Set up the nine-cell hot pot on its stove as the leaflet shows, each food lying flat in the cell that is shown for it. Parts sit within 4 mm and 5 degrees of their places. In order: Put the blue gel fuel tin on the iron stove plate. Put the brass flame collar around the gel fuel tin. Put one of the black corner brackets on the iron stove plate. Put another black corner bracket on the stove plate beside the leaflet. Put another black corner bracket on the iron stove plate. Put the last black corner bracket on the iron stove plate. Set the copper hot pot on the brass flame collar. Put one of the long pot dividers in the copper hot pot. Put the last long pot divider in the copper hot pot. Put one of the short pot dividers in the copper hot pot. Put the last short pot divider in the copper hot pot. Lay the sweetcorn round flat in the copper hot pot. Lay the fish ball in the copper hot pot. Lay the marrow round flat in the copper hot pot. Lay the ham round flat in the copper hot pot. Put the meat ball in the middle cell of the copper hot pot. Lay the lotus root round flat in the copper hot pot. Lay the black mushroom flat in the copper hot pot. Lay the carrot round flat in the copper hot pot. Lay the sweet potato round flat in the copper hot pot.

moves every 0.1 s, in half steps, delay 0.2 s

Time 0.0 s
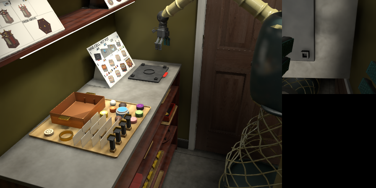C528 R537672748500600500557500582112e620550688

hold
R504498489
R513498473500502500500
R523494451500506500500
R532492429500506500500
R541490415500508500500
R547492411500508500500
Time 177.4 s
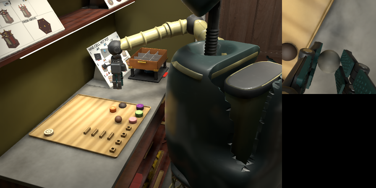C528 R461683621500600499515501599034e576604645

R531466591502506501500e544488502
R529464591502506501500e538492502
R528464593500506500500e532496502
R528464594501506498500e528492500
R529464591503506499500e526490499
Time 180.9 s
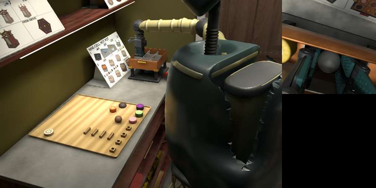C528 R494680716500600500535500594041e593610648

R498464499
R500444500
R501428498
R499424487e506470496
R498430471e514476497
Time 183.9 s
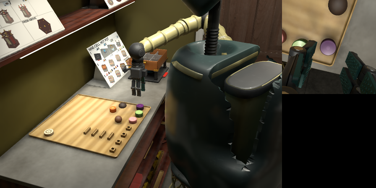C528 R492679582500600501535499593052e593597646

R499556437e444528500
R499554463e463530501
R500542483
R500524494
hold
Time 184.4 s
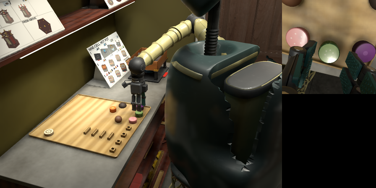C528 R492692566500600500536500593052e577602645

hold
hold
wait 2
R499500502
hold
hold
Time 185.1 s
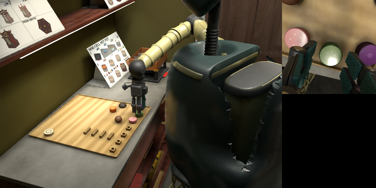C528 R492694566500600500535500594052e576604645

hold
R500514500
R499528502
R499526502
R500514500
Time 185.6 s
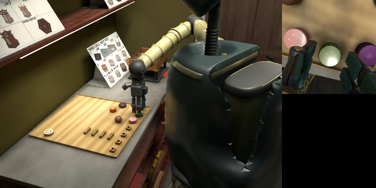C528 R492695566500600500535500594052e576605645

hold
hold
R500500500499500502486
Re507508503
R502500501500500500500
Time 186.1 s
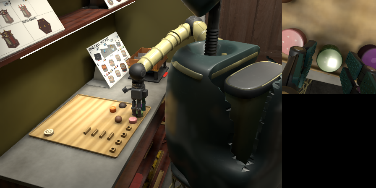C528 R492699566500600500535500594052e575606646

hold
R498498499
R499480504500500500496
R500460511
R501444530e540474503
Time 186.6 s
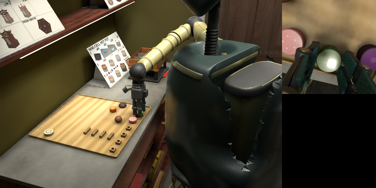C528 R492699566500600500535501594041e576607646

R501438552e553474501
R502444572e564476501
R503454587e568482501
R504464596e570492502
R504470600e564500501
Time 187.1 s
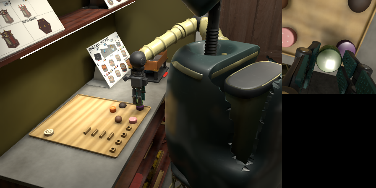C528 R492685577499600499535501594040e588600646

R504472600e558498499
R504470600e551496496
R505470598e546498497
R507470599e540500496
R506472601e536500497
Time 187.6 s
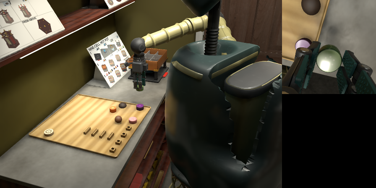C528 R494676605500600499535501594040e605599646

R504476600e525500497
R503476602e520498497
R504474600e516498498
R506472601e511500498
R506472601e507498498
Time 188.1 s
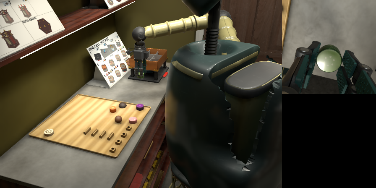C528 R495669633500600499535501594040e615599645

R504472600e503496499
R503472602e494494500
R504472600e489494500
R502472600e487498501
R502472600e480498503
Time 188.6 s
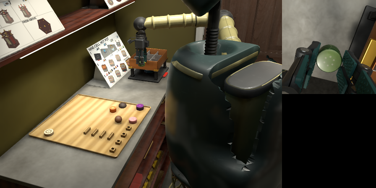C528 R497661664500600498535502594040e616598645

R501474601e473496502
R501474601e467492502
R504474600e465492501
R505472598e461494502
R504470600e452496503
